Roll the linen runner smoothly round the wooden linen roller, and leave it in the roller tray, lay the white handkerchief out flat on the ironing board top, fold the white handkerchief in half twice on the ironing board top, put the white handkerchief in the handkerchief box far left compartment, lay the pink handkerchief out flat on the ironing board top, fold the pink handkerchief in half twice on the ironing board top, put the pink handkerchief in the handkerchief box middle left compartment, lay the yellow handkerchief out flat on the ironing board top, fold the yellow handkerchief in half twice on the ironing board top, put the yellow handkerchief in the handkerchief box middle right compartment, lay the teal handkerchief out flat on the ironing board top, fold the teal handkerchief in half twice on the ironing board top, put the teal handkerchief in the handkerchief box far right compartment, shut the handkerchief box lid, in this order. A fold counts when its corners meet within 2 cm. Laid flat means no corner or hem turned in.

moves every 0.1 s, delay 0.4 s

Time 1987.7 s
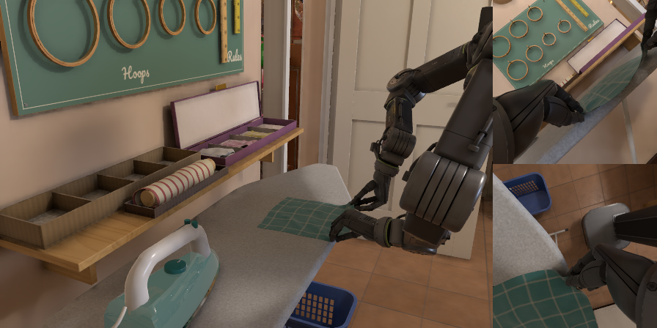C517 R573614523415553495553585503000t512534606i518542605m503542606r489538602l477540592e623542585 L552614479448574543557567453000t512468606i518456606m503459607r490461602l476460592e568553392

hold
Lt503476489
hold
hold
hold
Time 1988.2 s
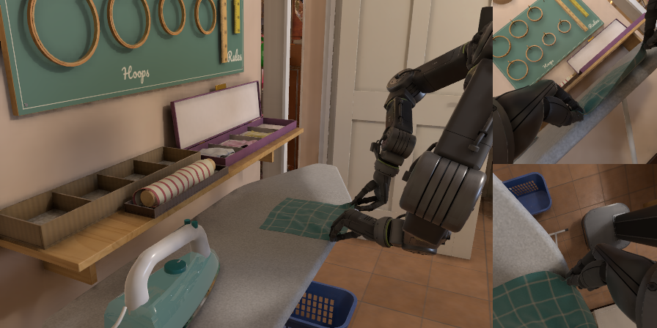C517 R573614523416553495553585503000t511535605i518539604m504542605r489538602l477540592e623542585 L552614479448574543557567453000t511465605i515454606m502462605r490461602l476460592e568553392

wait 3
Le511503494
Le521506489
Le529509485
Le533510485
Le535510486
Le538511487
R500499500 L500499499e535509489
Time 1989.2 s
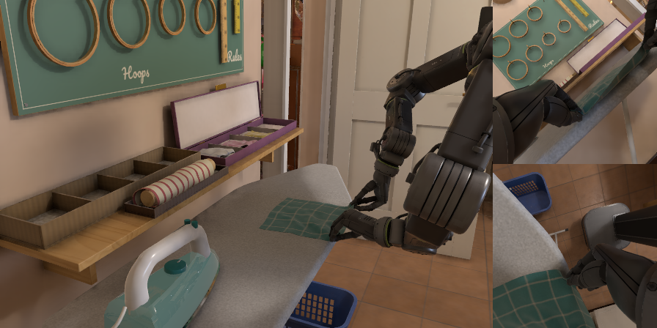C517 R573614523416553495553585503000t511535605i518539604m504542605r489538602l477540592e623542585 L552615479448574543557567453000t510465605i514454606m502462605r490461602l476460592e571554391

R498495501500501500500 L499492500500501500500e523503491
R496490501499502500500 L496486502
R494486502498503500500 L494481504499502500500
R494483503498503500500 L492479505499502500500
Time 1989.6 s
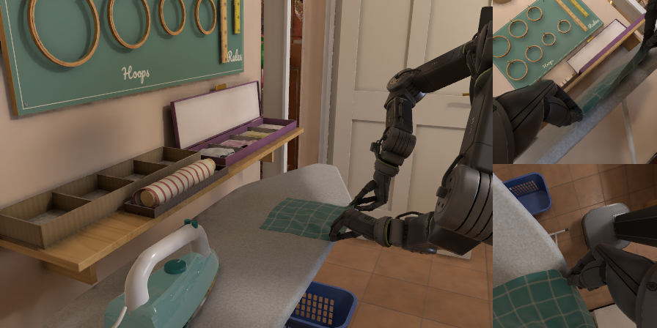C517 R573614523415553495553585503000t511535605i518539604m504542605r489538602l477540592e623542585 L552614479448574543558567453000t510465605i514454606m502462605r490461602l476460592e581557387

R494482503498504500500 L492478507499503500500
R495481503498504500500 L491478507499503500500
R496481502497504500500 L491477508
R496481502497504500500 L492477508499503500500
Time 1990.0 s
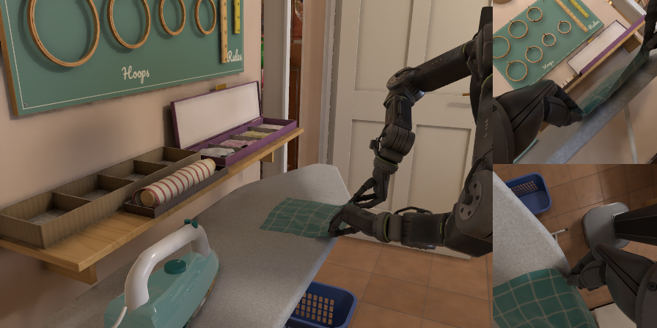C517 R572611523415553496553585502000t511535605i518539604m504542605r489538602l477540592e622541585 L551611479449575543557567452000t510465605i514454606m502462605r490461602l476460592e586557384

R496480502496505500500 L491476508498504499500
R495480502495507499500 L489476508497505499500
R495479502494508499500 L488476508496506499500
R495479503494509499500 L486477509496507499500
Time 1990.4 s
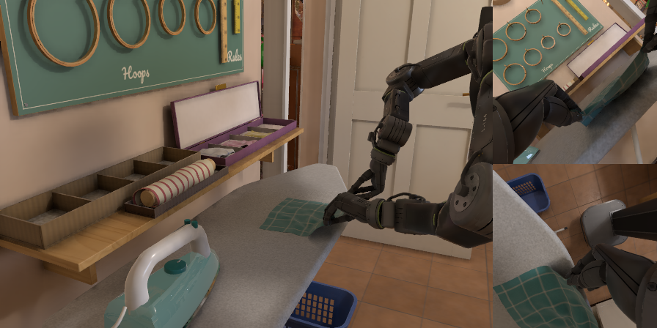C517 R570605524415553498553584498000t511535605i518539604m504542605r489538602l477540592e622538586 L549604481450575543556566450000t510465605i514454606m502462605r490461602l476460592e583554383

R495478503493509499500 L485477509496507499500
R495478503493509500500 L484477509496507499500
R495477502493509500500 L484477510497507499500
R496477502494510500500 L483477511497507498500
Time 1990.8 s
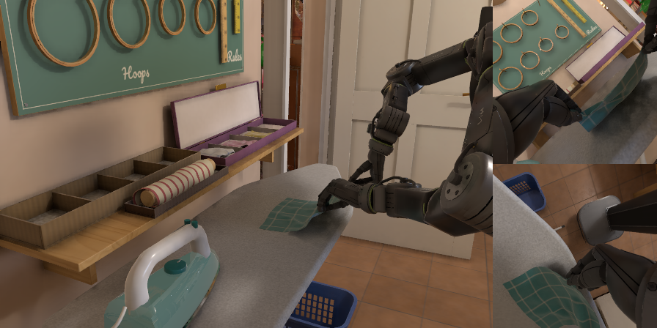C517 R569599525416554501554584490000t511535605i518539604m504542605r489538602l477540592e622535588 L545597484453577543554564446000t510465605i514454606m502462605r490461602l476460592e579550382

R497477502494510499500 L483478512497507498500
R497478502493510499500 L483478512496507498500
R498478501492512499500 L483478511495508498500
R499478500490513499500e502491504 L483477511494510498500
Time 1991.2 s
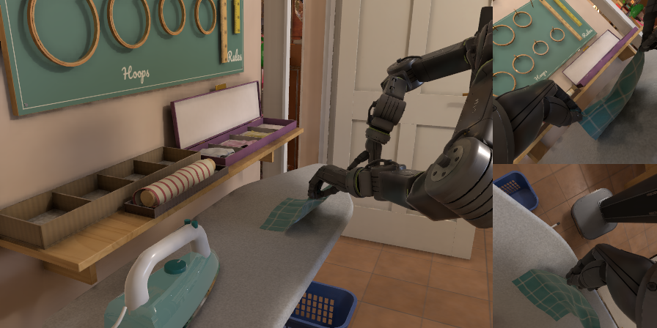C517 R567592526416555505553582479000t511535605i518539604m504542605r489538602l477540592e623532590 L540590487457579543551561439000t510465605i514454606m502462605r490461602l476460592e573546382

R500478498490515499500e499486504 L483476512494511498500
R500478498489516500500e498483505 L482476513494511498500
R501478497489516499500e499485504 L483476514494511498500
R501478496489516499500 L483478515493512498500
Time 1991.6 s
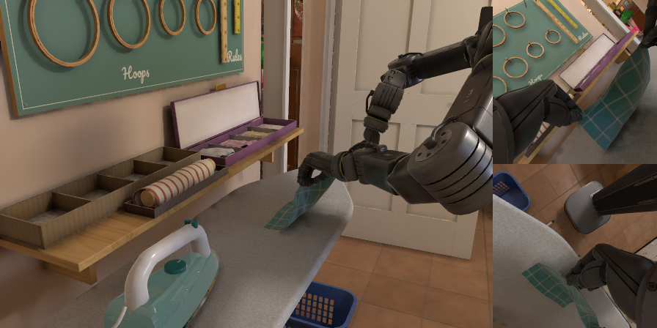C517 R566585527418556510551580468000t511535605i518539604m504542605r489538602l477540592e624530591 L535583491462582543547557433000t510465605i514454606m502462605r490461602l476460592e567541383

R500478496489516499500 L484478515493512498500
R499481495489516499500 L485479515493512497500
R500483495488516499500 L487481515494511497500
R500485494488516499500 L489483515494511497500
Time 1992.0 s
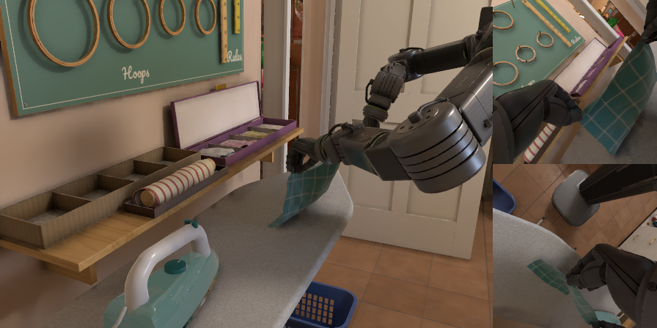C517 R566578526421558517545575451000t511535605i518539604m504542605r489538602l477540592e623525592 L530576494469586541540551424000t510465605i514454606m502462605r490461602l476460592e560535386

R501486494488516499500 L490485515494511497500
R501488493489516499500e498495500 L491486515493512498500
R501489492489517499500e496491500 L492488515493512498500
R501489491488517499500e496492500 L493489516493512498500
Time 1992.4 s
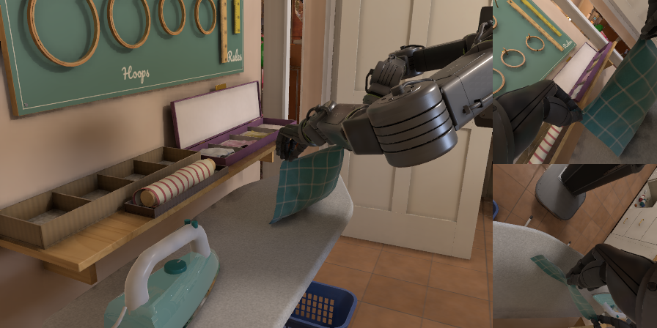C517 R565572525425562523536568436000t511536605i518539604m504541605r489538602l477540592e623524593 L525570499476589538532544416000t511465605i514454606m502462605r490461602l476460592e553527390

R502490490488517499500 L494489517493512497500
R502489489488516499500 L495489517493512497500
R503490489488516499500 L496489516493512497500
R503491488488516499500 L497490516493512497500
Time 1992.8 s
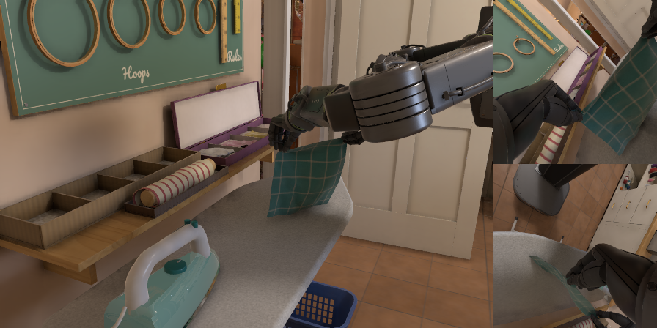C517 R565568523430566528525559423000t511536605i518540605m504541605r489538602l477540592e623523593 L522566504483592534522537410000t511465605i514454606m502462605r490461602l476460592e547521396

R503492488488517499500 L498491516493512497500
R502493488488517499500e495500496 L498493516493512498500
R502495488488517499500e494496497 L500495516493512498500
R502496489488516499500 L501497515493512498500
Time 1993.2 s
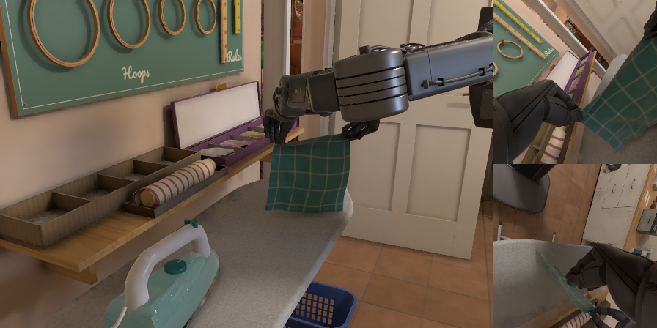C517 R566564520436570531511548413000t511536605i518540605m504541605r489538602l477540592e622523592 L520563509490595529512530405000t511465605i514454606m502462605r490461602l476460592e542516403

R502498489489516499500 L501498514493512497500
R501499489489516499500 L502499513494511497500e492498526
R500500489489516499500e494503495 L502500514494511498500
R500501489489516499500e494499495 L502501514494511498500
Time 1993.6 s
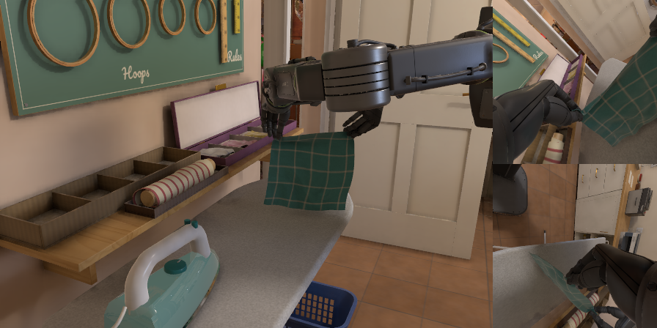C517 R566562517443575533495537407000t512536605i518540605m504541605r489538602l477540592e621524591 L519560513496597522500522402000t511465605i514454606m502462605r490461602l476460592e539515410

R499501489489516499500e494500495 L502500514494511498500
R499501489489515499500e494504494 L503499514493511498500
R499501488489515499500e493503494 L504500514493511498500
R498500488489515500500e492500494 L505500513493511498500
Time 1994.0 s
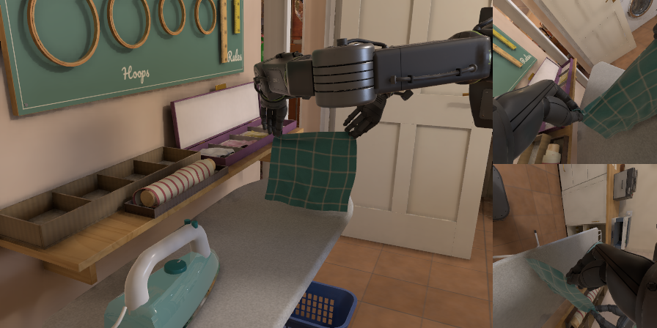C517 R567562514450580533479526406000t512536605i518540605m504541605r489538602l477540592e619525590 L519560517501599515488515402000t511465605i514454606m502462605r490461602l476460592e536515418

R498500488489516500500e492500493 L506500513494511498500
R499500487489516499500e491499493 L506500512494511498500
R499501488489516499500e490496493 L506500513494511498500
R499500489490514499500e491494494 L505500512494510498500
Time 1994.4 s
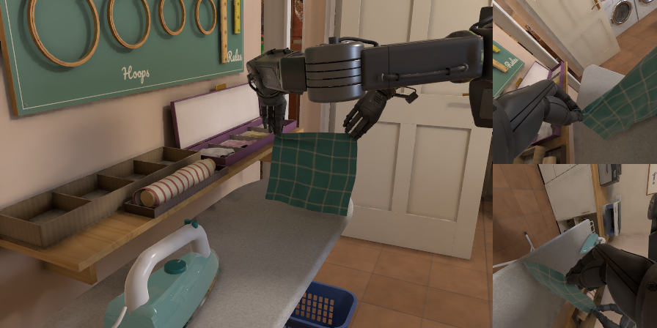C517 R566562510456584531464515408000t512536605i518540605m504541605r489538602l477540592e617526588 L520560522505600508477509403000t511465605i514454606m502462605r490461602l476460592e535514427

Re494494496 L504500508
R500500496496505500500
L502500501499502500500
R501501499499501500500
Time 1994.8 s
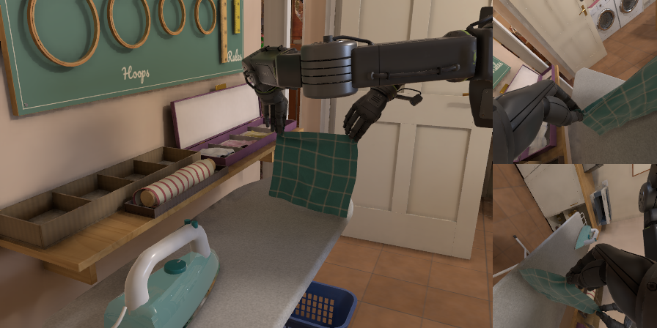C517 R566562506462588528449505414000t512536605i518540605m504542605r489538602l477540592e614525586 L521560525508600501466503406000t511465605i514454606m502462605r490461602l476460592e534514435

hold
L501500500500500500500
hold
R502500499
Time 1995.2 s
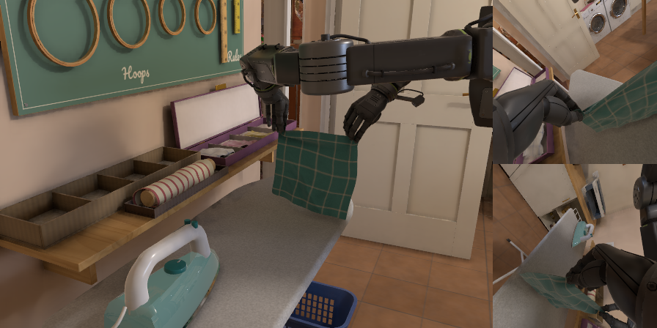C517 R565562505465590526442501418000t512536605i518540605m504542605r489538602l477540592e613524585 L522560527509600497461500408000t512465605i514454606m502462605r490461602l476460592e534513440

hold
hold
L501501500
hold
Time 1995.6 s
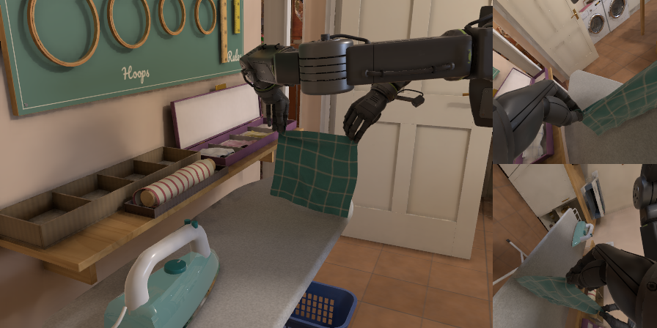C517 R565562505465590525442500419000t512536605i518540605m504542605r489538602l477540592e613524585 L522560527509600496460500408000t512465605i514454606m502462605r490461602l476460592e534513440

hold
R499501500 L500504499
R498502500499499499500 L499507499
R496502499498499498500 L497510499
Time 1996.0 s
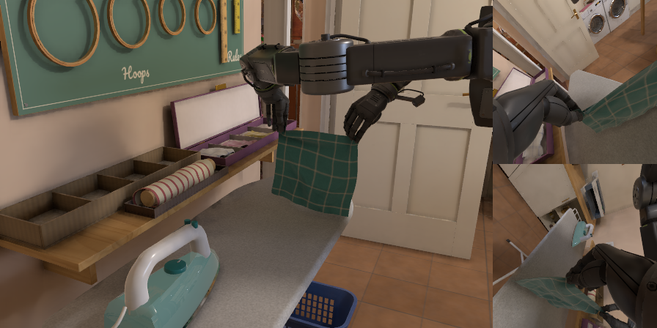C517 R565562505465590526442500419000t512536605i518540605m504542605r489538602l477540592e613524585 L522560527509600496460500408000t512465605i514454606m502462605r490461602l476460592e534513440

R496502499498499497500 L496511499500501500500
R497502499498499497500 L496511498
R497501500498499497500 L497511497
R498501500498498498500 L498511497
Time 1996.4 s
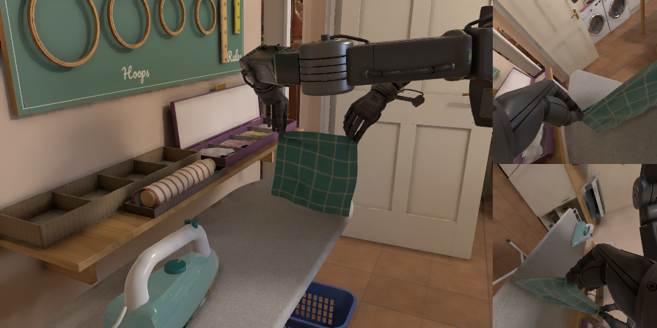C517 R565562505465590525442500419000t512536605i518540605m504542605r489538602l477540592e613524585 L522561527509600496460500408000t512465605i514454606m502462605r490461602l476460592e534514440

R498501500498498498500 L498511498
R498501499
R499501500499500499500 L500505499
L501502499499500500500
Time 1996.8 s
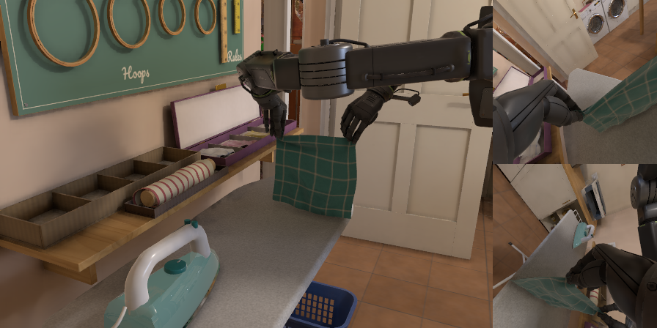C517 R564562504467592523443500418000t512536605i518540605m504542605r489538602l477540592e613524585 L520564527509599496459500409000t512465605i514454606m502462605r490461602l476460592e534516441

L501501499
hold
hold
hold
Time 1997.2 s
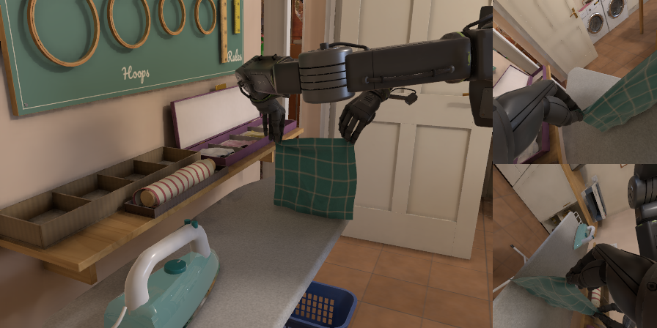C517 R563563504469593521444500417000t512536605i518540605m504542605r489538602l477540592e613523585 L519566526509599496459500409000t512465605i514454606m502462605r490461602l476460592e535517441

R499502495500500498500 L498502497501500499500
R497504492500500497500 L495503494502500499500
R495506488500500496500 L492505490503500499500
R494508486500501495500 L491507488503500499500
